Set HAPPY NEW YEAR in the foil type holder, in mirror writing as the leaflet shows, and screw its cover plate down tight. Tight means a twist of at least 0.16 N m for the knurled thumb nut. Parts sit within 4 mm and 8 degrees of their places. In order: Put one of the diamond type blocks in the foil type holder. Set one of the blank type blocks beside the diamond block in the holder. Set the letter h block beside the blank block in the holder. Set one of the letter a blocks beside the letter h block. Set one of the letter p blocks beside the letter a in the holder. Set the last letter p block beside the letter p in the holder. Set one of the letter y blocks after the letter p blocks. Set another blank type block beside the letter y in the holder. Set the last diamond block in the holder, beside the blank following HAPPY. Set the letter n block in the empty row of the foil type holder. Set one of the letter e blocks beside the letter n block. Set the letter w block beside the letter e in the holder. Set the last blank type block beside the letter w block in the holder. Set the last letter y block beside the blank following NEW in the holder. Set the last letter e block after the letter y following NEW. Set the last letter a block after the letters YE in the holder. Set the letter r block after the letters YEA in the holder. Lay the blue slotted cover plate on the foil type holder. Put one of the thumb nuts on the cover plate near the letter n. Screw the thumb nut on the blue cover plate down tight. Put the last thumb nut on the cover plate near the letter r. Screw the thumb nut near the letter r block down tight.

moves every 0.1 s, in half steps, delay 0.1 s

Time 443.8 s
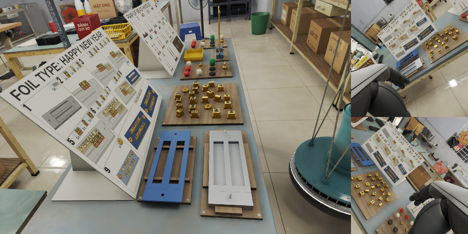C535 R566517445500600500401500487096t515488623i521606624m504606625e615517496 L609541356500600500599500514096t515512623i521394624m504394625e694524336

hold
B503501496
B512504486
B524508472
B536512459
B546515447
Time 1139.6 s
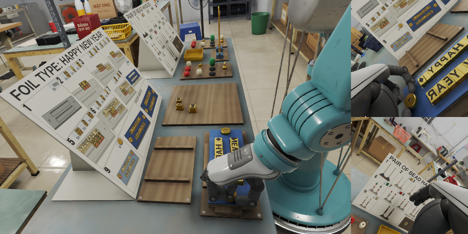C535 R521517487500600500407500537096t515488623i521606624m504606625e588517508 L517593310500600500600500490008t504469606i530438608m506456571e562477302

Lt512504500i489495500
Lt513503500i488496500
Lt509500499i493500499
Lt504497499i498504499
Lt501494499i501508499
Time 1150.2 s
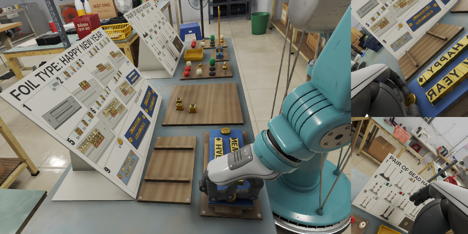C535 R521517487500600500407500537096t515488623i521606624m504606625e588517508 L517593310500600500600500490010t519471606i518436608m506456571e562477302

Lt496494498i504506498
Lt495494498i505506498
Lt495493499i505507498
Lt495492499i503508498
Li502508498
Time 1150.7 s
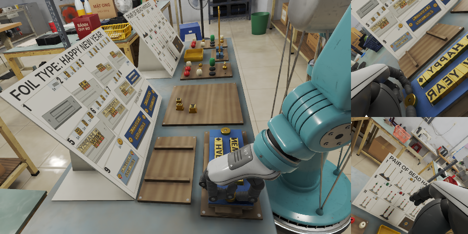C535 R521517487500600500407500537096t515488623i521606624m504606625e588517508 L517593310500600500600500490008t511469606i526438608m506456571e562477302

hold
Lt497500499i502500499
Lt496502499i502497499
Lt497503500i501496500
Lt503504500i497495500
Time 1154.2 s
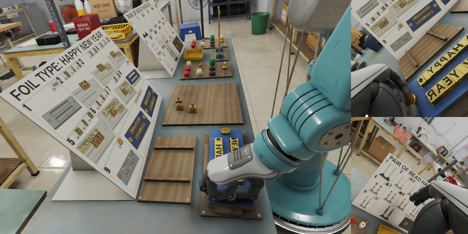C535 R521517487500600500407500537096t515488623i521606624m504606625e588517508 L517593310500600500600500490010t518471606i518437608m506456571e562477302

Lt495494498i505506498
Lt495493498i504507498
Lt496492498i503507498
Lt497492498i502507497
Lt497497500i503503500
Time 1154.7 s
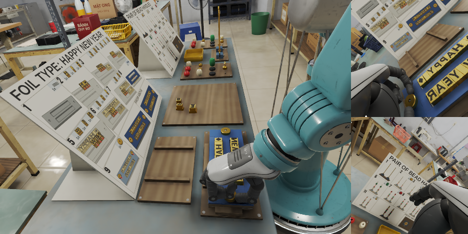C535 R521517487500600500407500537096t515488623i521606624m504606625e588517508 L517593310500600500600500490007t509469607i527439608m506456571e562477302

Lt497500500i503500500
Lt496503500i502497500
Lt499503499i501496499
Lt505504500i496495500
Lt511504500i490495500
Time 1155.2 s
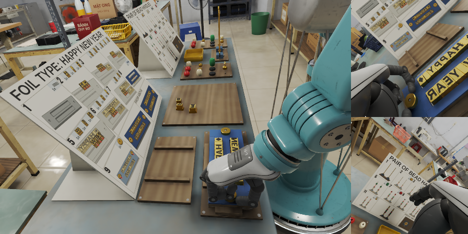C535 R521517487500600500407500537096t515488623i521606624m504606625e588517508 L517593310500600500600500490010t506470606i530436608m506456571e562478302

Lt513503500i487496500
Lt510501500i492499500
Lt505498499i497504499
Lt501495499i500507499
Lt500493499i501508499
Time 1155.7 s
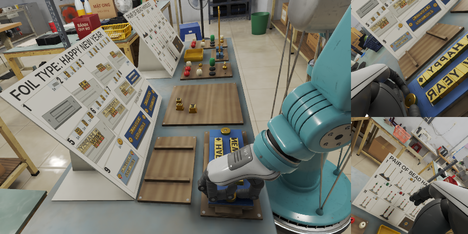C535 R521517487500600500407500537096t515488623i521606624m504606625e588517508 L517593310500600500600500490011t520472606i518436608m506456571e562478302

Lt499495499i501506499
Lt498495499i501505498
Lt497495499i502505498
Lt495494498i503506497
Lt494494498i504506498
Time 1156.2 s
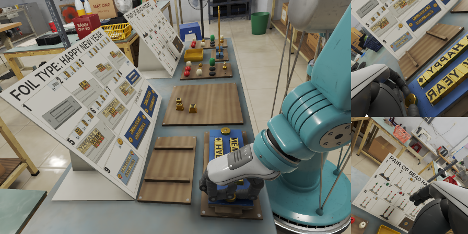C535 R521517487500600500407500537096t515488623i521606624m504606625e588517508 L517593310500600500600500490010t517471607i519437608m506456571e562477302

Lt495493498i505507498
Lt496492498
Lt497492498i503508497
Lt498492498
Lt496499500i502501500
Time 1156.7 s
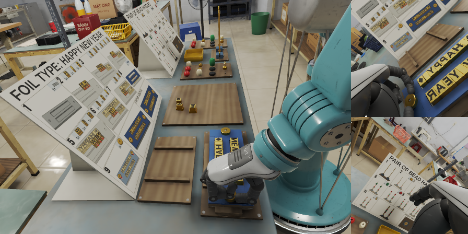C535 R521517487500600500407500537096t515488623i521606624m504606625e588517508 L517593310500600500600500490005t508468606i529440608m506456571e562477302

Lt496502500i502497500
Lt497503500
Lt502504500i498495500
Lt509504500i492495500
Lt514504500i488495500
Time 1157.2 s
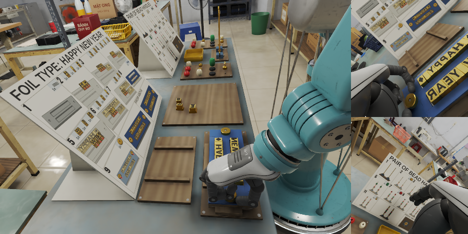C535 R521517487500600500407500537096t515488623i521606624m504606625e588517508 L517593310500600500600500490011t508471606i527434608m506456571e562478302

Lt512502500i490498500
Lt507499499i495502499
Lt502496499i499506499
Lt500494499i500508499
Lt499494499i501507499
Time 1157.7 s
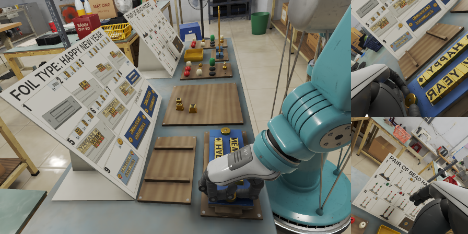C535 R521517487500600500407500537096t515488623i521606624m504606625e588517508 L517593310500600500600500490010t519471606i518436608m506456571e562478302

Lt498495499
Lt497495499i502505498
Lt496495498i503505497
Lt495494498i504506497
Lt495493498i504507497
Lt495493499i504507498
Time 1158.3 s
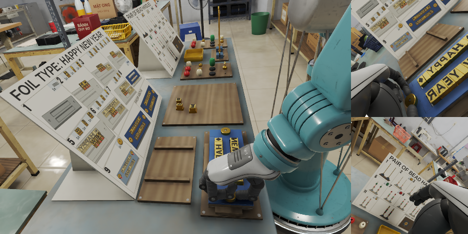C535 R521517487500600500407500537096t515488623i521606624m504606625e588517508 L517593310500600500600500490009t514470606i522437608m506456571e562477302

Lt496492499i503508498
hold
Lt497498499i502502499
Lt496501499i503499499
Lt496503499i503497499
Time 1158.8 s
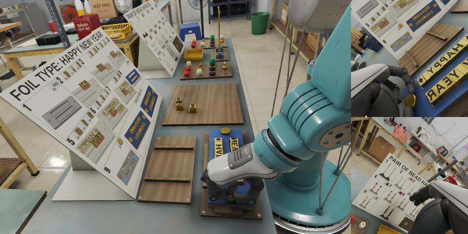C535 R521517487500600500407500537096t515488623i521606624m504606625e588517508 L517593310500600500600500490005t507468606i529440608m506456571e562477302

Lt500503500i500496500
Lt506504500i494495500
Lt512504500i489495500
Lt513503500i488497500
Lt509500500i493500500
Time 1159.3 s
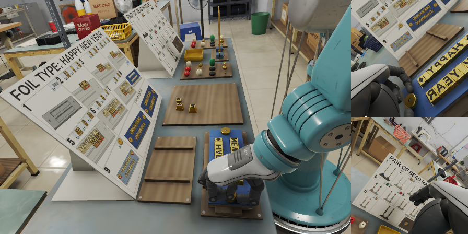C535 R521517487500600500407500537096t515488623i521606624m504606625e588517508 L517593310500600500600500490014t513473606i522433608m506456571e562478302

Lt504497500i497504500
Lt501494499i501508499
Lt500493499i501508499
Lt498495499i501506498
hold
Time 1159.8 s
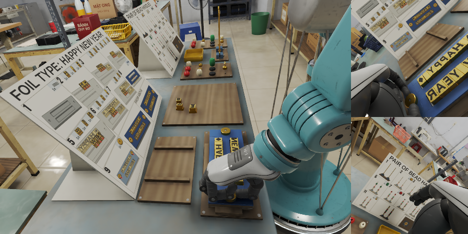C535 R521517487500600500407500537096t515488623i521606624m504606625e588517508 L517593310500600500600500490010t519471606i518437608m506456571e562478302

Lt496495498i502505497
Lt496494498i504506498
Lt495494498i505506498
Lt495493499i505507498
Lt495492498i504508497
Lt496492498
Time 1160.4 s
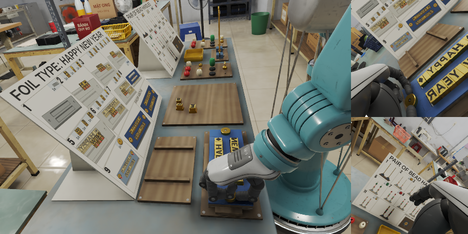C535 R521517487500600500407500537096t515488623i521606624m504606625e588517508 L517593310500600500600500490008t512470607i525438608m506456571e562477302

Lt497492498
Lt498496499i500504499
Lt497500499i502500499
Lt496503500i503497500
Lt498503500i501496500
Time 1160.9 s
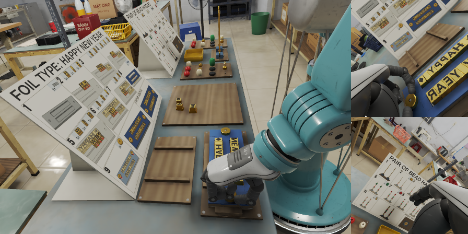C535 R521517487500600500407500537096t515488623i521606624m504606625e588517508 L517593310500600500600500490005t506468606i530439608m506456571e562478302

Lt504504500i496495500
Lt510504500i491495500
Lt512503500i489496500
Lt499500500i501500500
Lt500501500i499499500m500500502
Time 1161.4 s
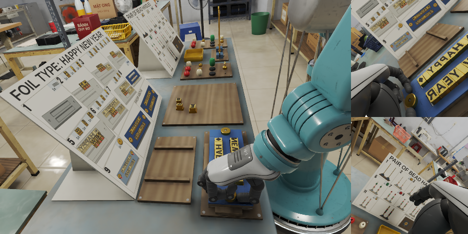C535 R521517487500600500407500537096t515488623i521606624m504606625e588517508 L517593310500600500600500490014t515473606i521432608m506456571e562478302

Lt502502500i495499500m500501503
hold
Lt504495500i497505500
Lt502495500
Li500505500
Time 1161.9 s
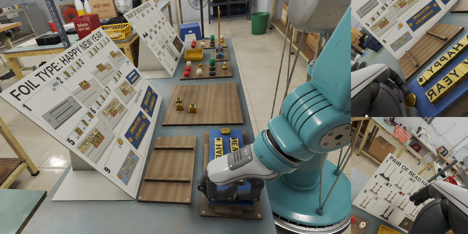C535 R521517487500600500407500537096t515488623i521606624m504606625e588517508 L517593310500600500600500490014t516473606i517433608m506457574e562478302

Lt500502499i500501499
Lt500500499i500503498m500499499
Lt500498499i500504498m500500497
Lm500500497
Lm500500497
Lt501497499i501504499m500500497
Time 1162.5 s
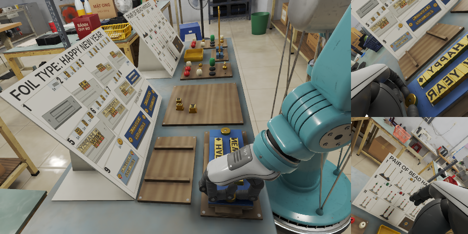C535 R521517487500600500407500537096t515488623i521606624m504606625e588517508 L517593310500600500600500490009t517471606i518437607m507457571e562477302

Lm500500497
Lm500500497
hold
Lm500500497
hold
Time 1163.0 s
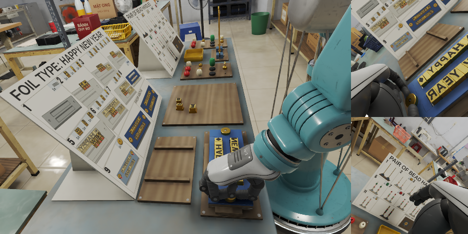C535 R521517487500600500407500537096t515488623i521606624m504606625e588517508 L517593310500600500599500490009t518470606i518437608m507457566e562477302

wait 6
Li500501499m500500501
Lt500502500i500496500m500500502
Lt500503500i500495500m500500503
Lt501503500m500500503
Li499498500m500500503
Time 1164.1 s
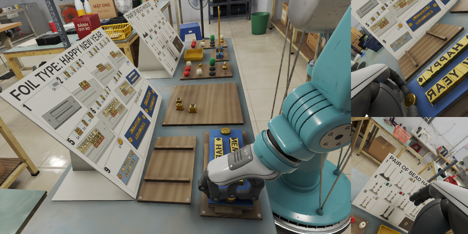C535 R521517487500600500407500537096t515488623i521606624m504606625e588517508 L517593310500600500599500490013t517472606i518433608m507457567e562478302

Lt502500500
Li499501500m500500502
Lt501498500i500504500
Lt500495499i501507499
Lt499493499i501508499m500500501
Lt498494499
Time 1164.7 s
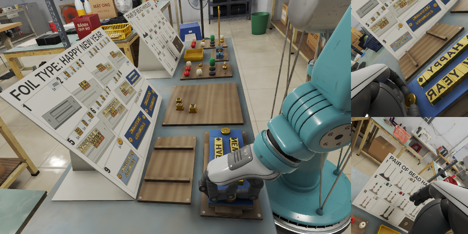C535 R521517487500600500407500537096t515488623i521606624m504606625e588517508 L517593310500600500600500490010t519471606i518436608m507457571e562478302

Li501505498
Lt497495498i502505498
Lt496494498i504506498m500500501
Lt495494498i505506498
Lt494493498i505507497
Lt494492498i503508497
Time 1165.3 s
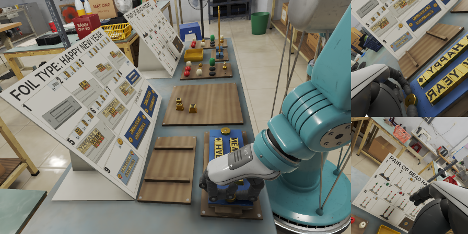C535 R521517487500600500407500537096t515488623i521606624m504606625e588517508 L517593310500600500600500490008t515470607i523437609m507457572e562477302

Lt495492498i502508497
Lt497492498
Lt496498500i502502500
Lt496501500i503498500
Lt496502500i503497500
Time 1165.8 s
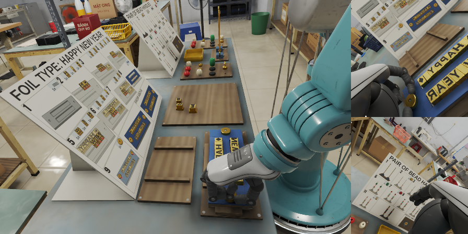C535 R521517487500600500407500537096t515488623i521606624m504606625e588517508 L517593310500600500600500490005t506467607i529439608m507457572e562477302

Lt501503500i500496500
Lt508504500i494495500
Lt513504500i489495500
Lt512503500i488497500
Lt507500499i493501499
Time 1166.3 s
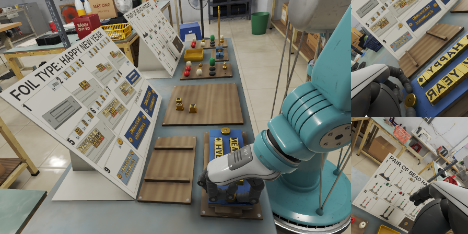C535 R521517487500600500407500537096t515488623i521606624m504606625e588517508 L517593310500600500600500490013t514472607i522432608m507457572e562478302

Lt503497499i498505499
Lt501494499i501508499
Lt499494499i501507499
hold
Lt497495498i501505498
Lt497494498i503505498
Lt495494498i504506498
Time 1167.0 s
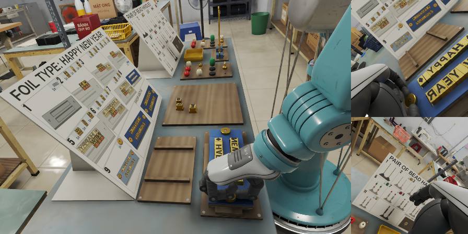C535 R521517487500600500407500537096t515488623i521606624m504606625e588517508 L517593310500600500600500490009t517470607i518436608m507457572e562477302

Lt495493498i505507498
Lt494492498i504507497
Lt495492498i503508497
Lt496492498
Lt499493499i500506498
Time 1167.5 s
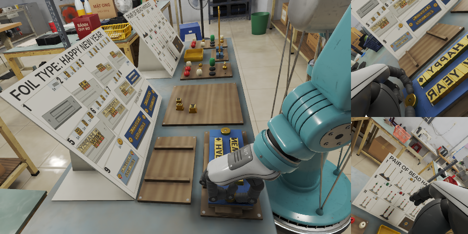C535 R521517487500600500407500537096t515488623i521606624m504606625e588517508 L517593310500600500600500490006t510469607i526438608m507457572e562477302

Lt499496499i501503499
Lt497500499i502499499
Lt496503499i503497500
Lt499503500i500496500
Lt505504500i495495500
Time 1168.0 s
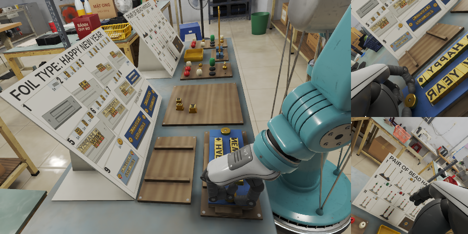C535 R521517487500600500407500537096t515488623i521606624m504606625e588517508 L517593310500600500600500490006t504468606i531438608m507457572e562478302

Lt510504500i490495500
Lt512503500i490496500
Lt499500500i501500500
Lt501502500i498499500m500500502
Lt503503500i497499500
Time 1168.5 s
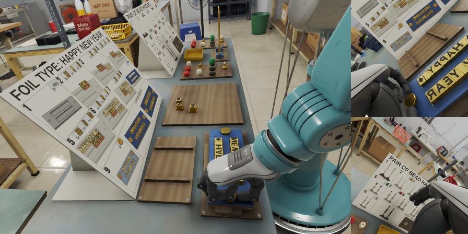C535 R521517487500600500407500537096t515488623i521606624m504606625e588517508 L517593310500600500600500490013t513472607i523432608m507457572e562478302

Lt505502500i495499500
L500500500500498500500t503502500
L501500498500494500500i498500500
L501500498500486500500
L500500500500480500500
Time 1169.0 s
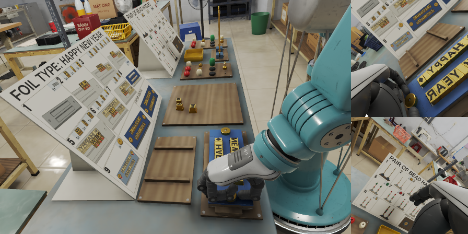C535 R521517487500600500407500537096t515488623i521606624m504606625e588517508 L518593310500600500600500493016t517475606i518431608m507457574e562477302

L500500500500472500500
L500500500500466500500
L503500500500468500500
L503500500500472500500
L501500498500478500500
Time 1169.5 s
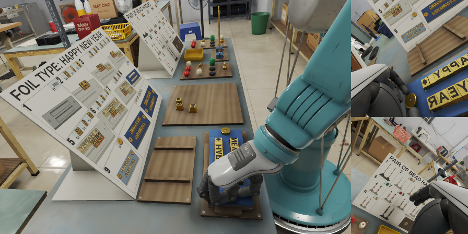C535 R521517487500600500407500537096t515488623i521606624m504606625e588517508 L518593310500600500599500517016t517475606i517432608m507457574e562478302

L500500500500486500500
L500500500498492499500
hold
L500500500500500500500
hold
